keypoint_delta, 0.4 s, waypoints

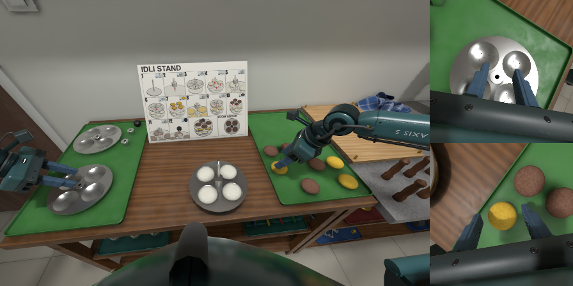R 226 418 365, -33 92 23, 56 0 83, 64. L -424 409 283, 55 79 27, 44 0 -90, 39. Base. Camera 479, 0 69 72, 100 0 0

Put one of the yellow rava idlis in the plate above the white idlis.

R500500500500500500500500500 L499536502500500500500500500 B500500500
